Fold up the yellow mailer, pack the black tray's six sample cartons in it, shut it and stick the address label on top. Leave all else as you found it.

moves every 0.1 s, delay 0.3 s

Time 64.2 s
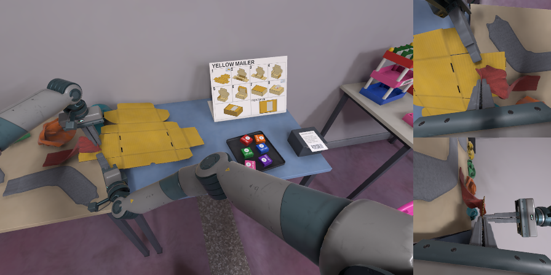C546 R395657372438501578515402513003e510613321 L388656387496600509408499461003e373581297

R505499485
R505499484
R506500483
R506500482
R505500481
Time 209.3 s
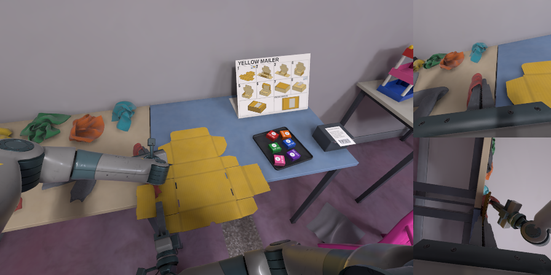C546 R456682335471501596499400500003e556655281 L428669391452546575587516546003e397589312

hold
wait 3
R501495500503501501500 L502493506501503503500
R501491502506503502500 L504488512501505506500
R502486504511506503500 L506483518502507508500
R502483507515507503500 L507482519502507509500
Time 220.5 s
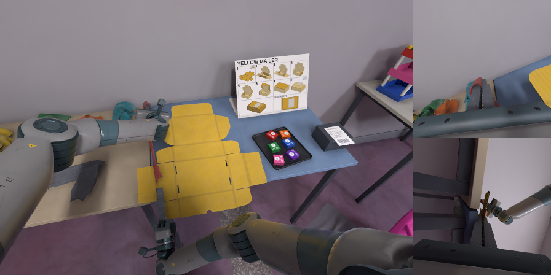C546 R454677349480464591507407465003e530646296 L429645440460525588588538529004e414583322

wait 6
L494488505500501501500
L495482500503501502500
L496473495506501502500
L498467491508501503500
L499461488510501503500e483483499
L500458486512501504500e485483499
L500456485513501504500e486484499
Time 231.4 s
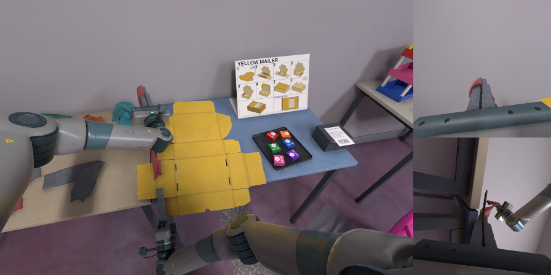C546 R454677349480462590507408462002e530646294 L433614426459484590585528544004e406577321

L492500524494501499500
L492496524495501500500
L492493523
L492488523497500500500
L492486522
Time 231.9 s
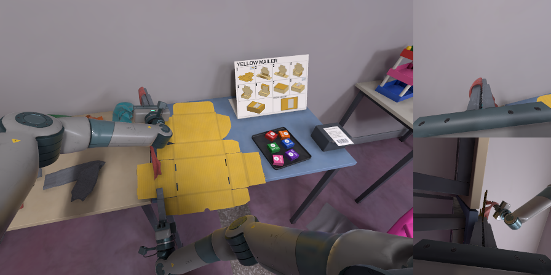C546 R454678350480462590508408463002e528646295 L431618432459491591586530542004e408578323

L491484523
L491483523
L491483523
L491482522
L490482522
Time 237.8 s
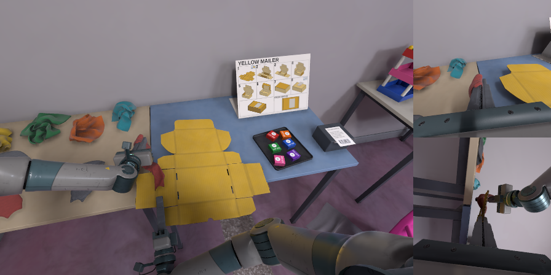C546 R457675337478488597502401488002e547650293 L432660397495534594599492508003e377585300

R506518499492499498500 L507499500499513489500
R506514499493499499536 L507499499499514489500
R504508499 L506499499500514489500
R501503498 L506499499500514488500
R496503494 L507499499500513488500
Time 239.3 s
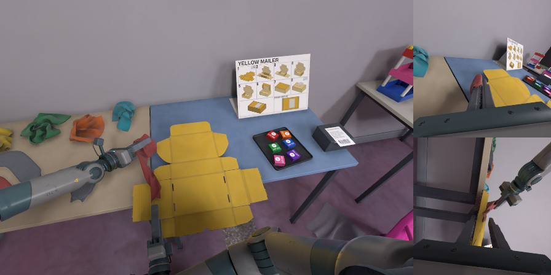C546 R453683329476500597499400500038e544652287 L437661398552526582580452464003e365602278

R502498480499500501472
R502495483497500500500
R502489489495500499500
R501478496490500498500e507496511
R501468499484500497490e509496513
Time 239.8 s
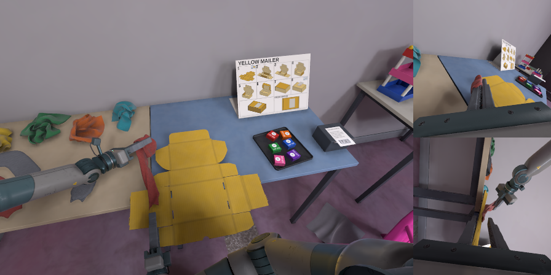C546 R453682322476501597499400501009e544653283 L439660398558523578575448459003e366596283

R500466505481501496500e508496511
R499472512482501496500
R498484524485501496500
R496496536486501497500
R495503547486501497500 L502499499
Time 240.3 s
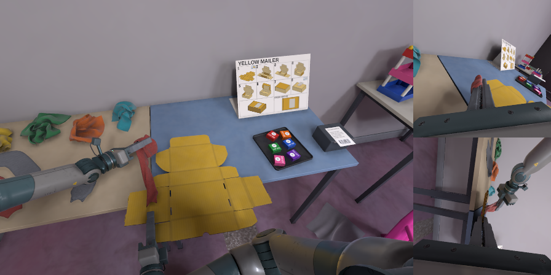C546 R453671322477522595495402521003e547652287 L439661398558523578575448459003e366596283

R495506553485501497500e497486529
R495506554484501497500e494484531
R495506552484501497500e492482530
R495505544485501497500
R496504533488501498500
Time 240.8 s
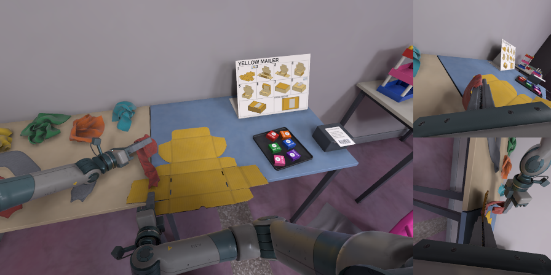C546 R450671343480544588489410543002e547647298 L439660398558523578575448459003e366596283

R498506521490501498500
hold
R502508505
R502508502494500500500
hold
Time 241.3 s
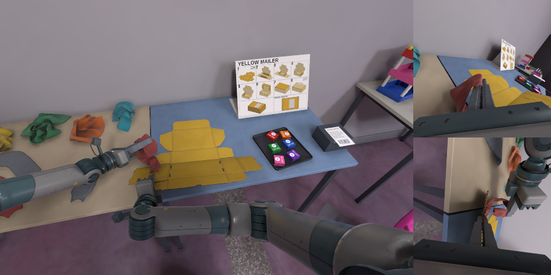C546 R447671357483553583488415552003e543643305 L439661398558523578575448459003e366596284

hold
hold
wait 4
R504507500497499500500 L499493502501497501500
R505507499499499500500 L497488503502494503500e496516484
R506506498501499501500 L496484504503492504500e498530473
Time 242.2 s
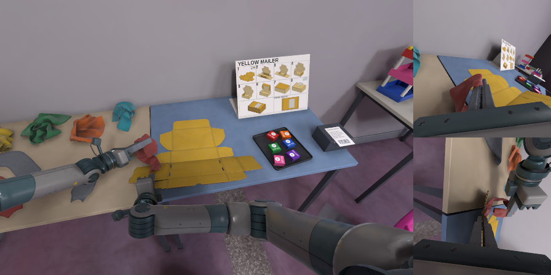C546 R447671357483554583488416552004e543643306 L439661398558523578575448459003e366596284

R506505497503500501500 L499481501504494504500e500531473
R508503495505500502500 L503479500505496502500e499510490
R509502494507501502500 L500481500505496503500e494481508
R509500493509501502500 L496485501504494504500e492466518
R508498493511500503500 L494488501502493505500e494469516
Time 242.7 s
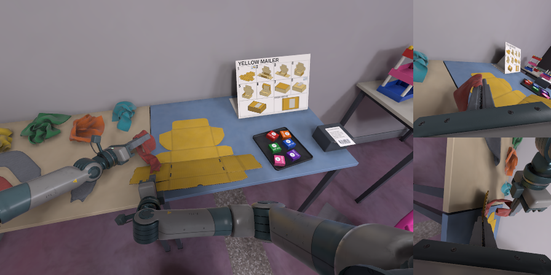C546 R448671357480548586489412546003e546643304 L437655399551523583580453464003e365605275

R507497491512499503500 L494488501501493505500e496475513
R509496488519500505500 L493481503503491506500e497474514
R511496484528500506500 L490473505505489507500e498472515
R512498480534500507500 L488468506507486508500e500472516
R511500478537499507500 L488467507507485509500e503476516
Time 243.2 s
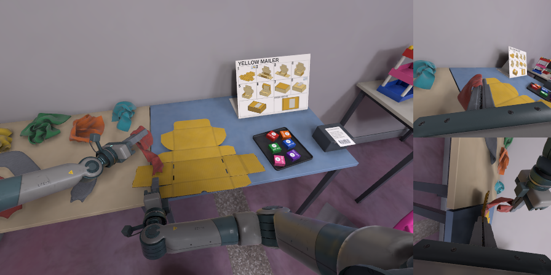C546 R451671354478533592493406532002e550646301 L435649400542521588586459469003e362595279

R508503482535499507500 L492476511504485512500
R505507488533499507500 L496487517501485514500
R503507493527500506500 L500495521498485517500
R502507497520500504500 L502498523497484518500
R502504498512500502500 L503497523497484518500
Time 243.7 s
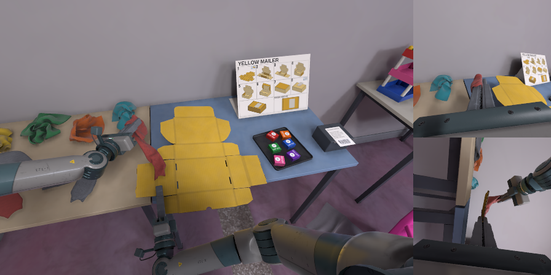C546 R456672346477481596504402481002e549650293 L430637404520518596595474485003e362583286

L504496523497484518500
L503496519497487515500
hold
hold
R501499499
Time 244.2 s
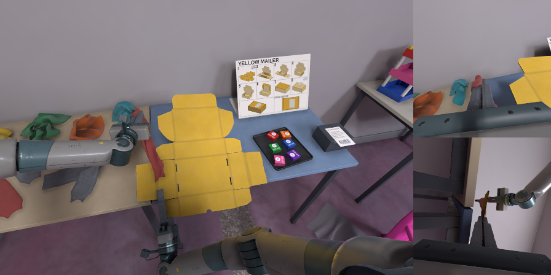C546 R456674345479457588509410458002e537650287 L431636415489524597599502510003e379577305

hold
hold
hold
R501503501501500500500
R501506502 L500498502
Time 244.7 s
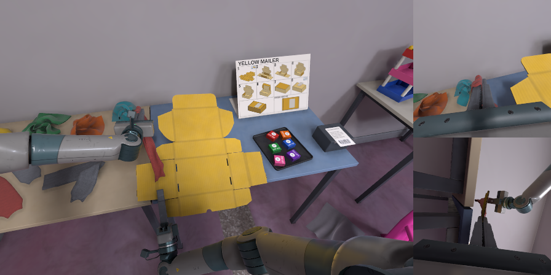C546 R456674345479458588509409458002e537650287 L431636416486524596599505513003e381576306

R500508502 L496498512
R500508502 L493497523501500499500
R500507502 L491496531
R501507502 L490496533500499499500e514498510
R501507502 L490495533e516496512
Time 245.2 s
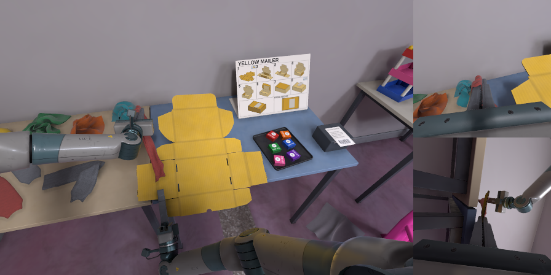C546 R456677347478457588509410458002e534650286 L429636419486524596599505513003e382577307

R501509503 L490494533500500499500
L489492530
L489490526
L489488523
L489486523
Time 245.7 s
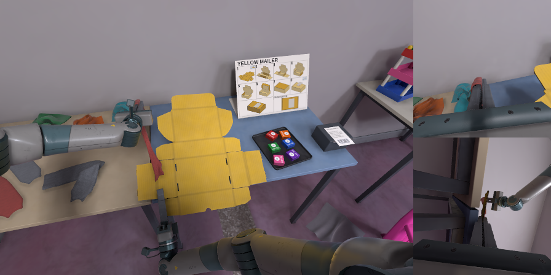C546 R455677348478456587509410457002e532650287 L426635432486524596599502514003e387577312

L489485523
L488483524
L487482526
L486480527
L485479528
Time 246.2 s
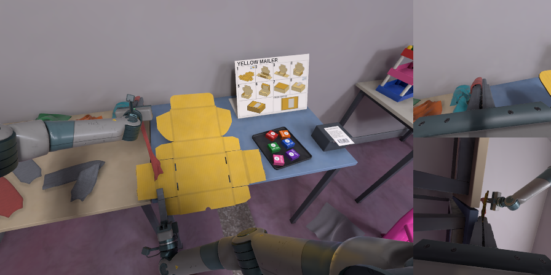C546 R454677349477457587509410458002e533650288 L424634437485525596599501515003e389577314

L484478530
L483478532
L482477533
L480476534
L479475535
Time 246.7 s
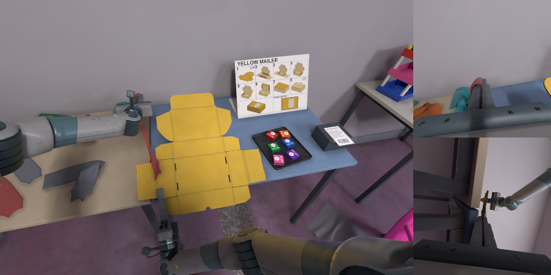C546 R454677349477457587509410458002e533650289 L424633441484524596599500516004e391577315

R499501502499500500500 L499502502500500500500
hold
R499501501501500500500
hold
L492488512
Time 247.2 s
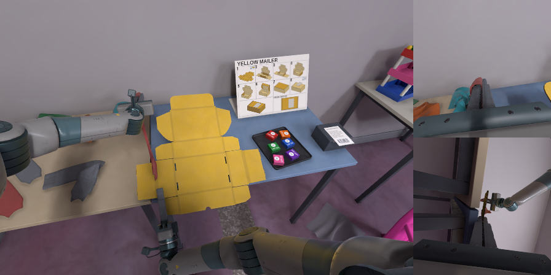C546 R455677349477460589508409460002e535650289 L425635440482524595598498519004e393579315

hold
hold
hold
hold
hold
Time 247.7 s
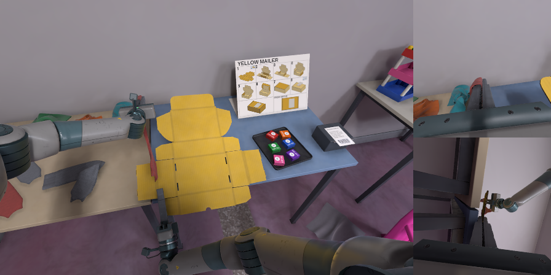C546 R455677348477459588508409460002e535650288 L425636440482524595598498519004e393579314

hold
hold
hold
hold
hold
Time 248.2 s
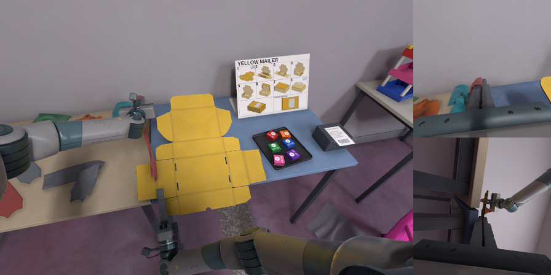C546 R455677348477459588508409460002e535650288 L425636440482524595598498519004e393579314

hold
hold
hold
hold
hold
hold
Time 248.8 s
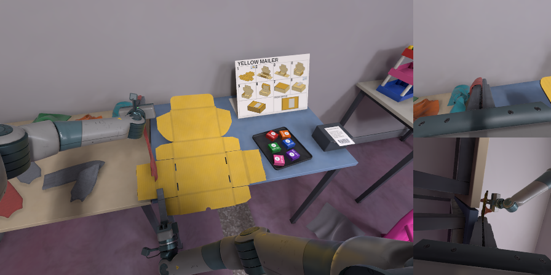C546 R455677348477459588508409460002e535650288 L425636439482524595598498519004e393579314

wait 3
R499503502 L491487515
R499505503 L491486517
R499507504 L490485519
R499509505 L489484521
L487484522
L486482526
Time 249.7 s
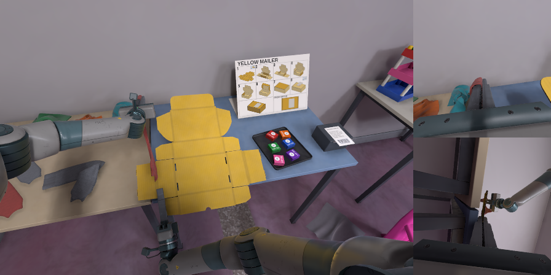C546 R455677349477459588508409460002e534650288 L425636440483524595598498518004e393579315

R499509505 L480475541
L476466555
L476466552
R499502503499500500500 L498504503500500500500
L498507498
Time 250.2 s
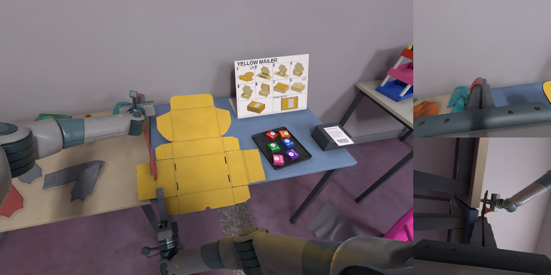C546 R454677350477459588508409460002e534650290 L424634446482524595598497519004e397580318

R499502502501500500500
R498501502
hold
hold
hold
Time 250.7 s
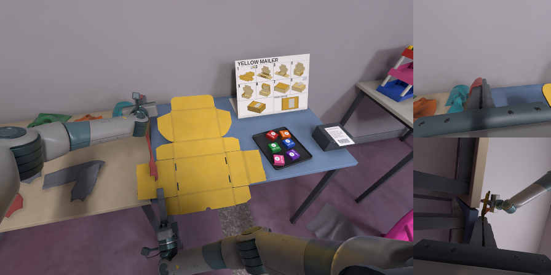C546 R455677349477462589507408462002e536650289 L426637443480524595598495521004e398583316

hold
hold
hold
hold
hold
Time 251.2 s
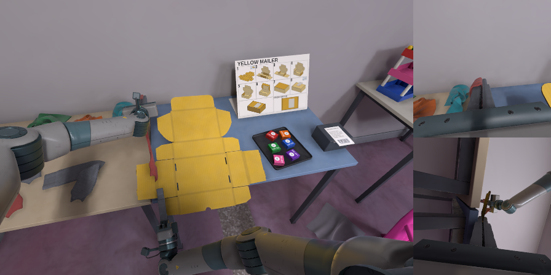C546 R454677349477461589507408462002e536650289 L426637443480524595598495521004e398583316

hold
hold
hold
hold
hold
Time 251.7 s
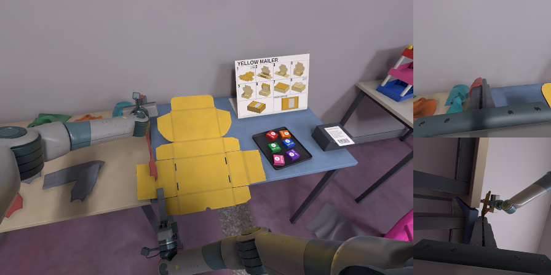C546 R454677349477461589507408462002e536650289 L426637443480524595598495521004e398583316

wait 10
L492487506499503503500
L494487496499504504500
L497487481498505506500e476480494
L501488469498506507500
L503489459498507508500
R498500502 L505492455498507508500
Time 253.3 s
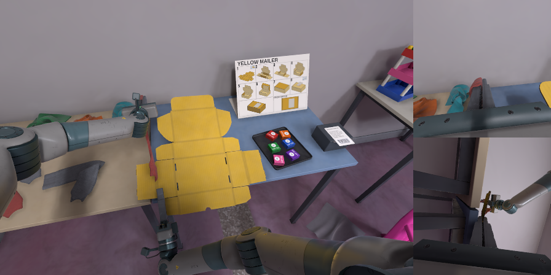C546 R454677349477461589507408462002e535650288 L426637440481524595598497520004e393581314

R499495500 L506499461497506508500
R499488497 L508506473494505508500
R500482495499499500500 L511517489489505510500
R502482495497500499500 L516525502484505511500
R503491499490500498500 L520533509481505512500
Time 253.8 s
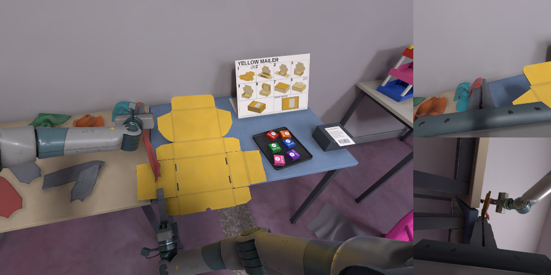C546 R455677348478460589507408461002e536650288 L429634423486525596599507513003e383576309

R503500507483500496500 L520536512479505513500e542483527
R501508514475500495500 L518539513478505513500
R500512516471500494500 L516538514479505513500
R500510513475500495500e518497512 L514531511483504510500
R500507509482500496500 L511520507488503507500e531503512
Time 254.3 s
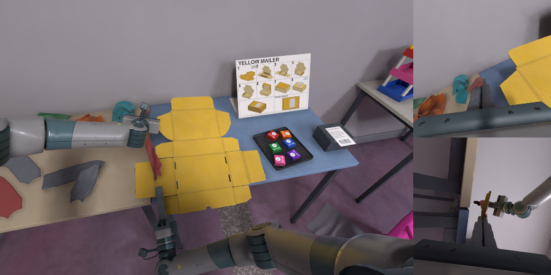C546 R455673348476476594504403476002e548650292 L436648423487546588596527500003e395569316

R500503504491500498500 L506509503e517504506
Le507505502
L500500499499500501500
hold
hold
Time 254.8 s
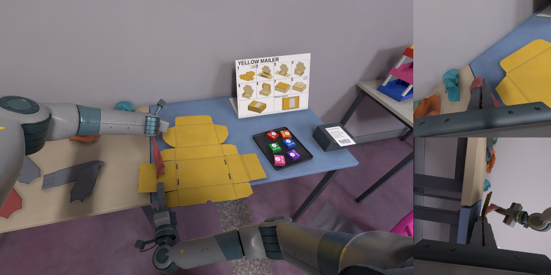C547 R455677353476507597498400507002e552649295 L441659428485562577592537489003e407569321

hold
hold
hold
L500498498
L499498498
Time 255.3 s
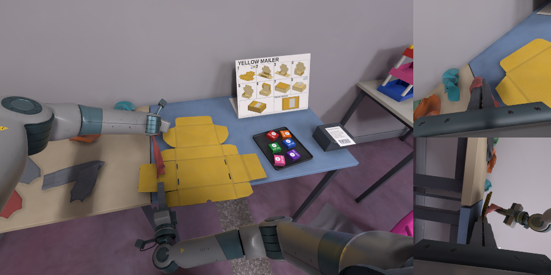C546 R455677353476507597498400507002e552649295 L441660428484562577592537489003e407569321

hold
L500499499
hold
hold
hold
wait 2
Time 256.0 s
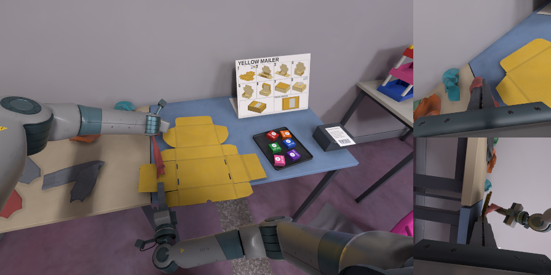C546 R455677353476507597498400507002e552649295 L440660427484562577592537489003e407569321

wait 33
R501500498499500499500 L503504499498501500500
R501501498 L507511498496501500500
R501502498498500499500 L512520498493501500500
R501502498 L516526498491502501500e523519504
L518530498491502501500e525526502
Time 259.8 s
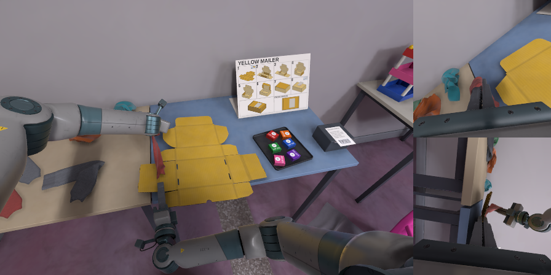C546 R455677353476508597498400507002e553649295 L441661427484563576592537488003e408569322

R501501499 L517531497491502501500e526527501
L513527497493501500500
L508523498
L504519498
L502515498
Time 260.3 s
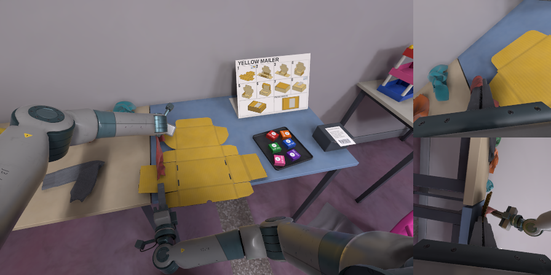C546 R455678352476510597497400509002e553649294 L447673427485572568592536482003e418578322

R500498499 L500512498
L499509498
L500508498
L500509498
L500510498
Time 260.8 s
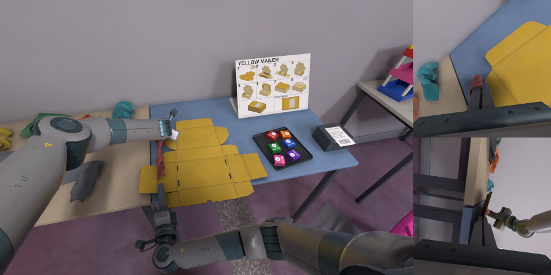C546 R455679352476510597497400510002e553649294 L448680427485574566592535481003e421583322

R500498499501500500520 L499511498
R500494499
R500491498
R500492498
hold
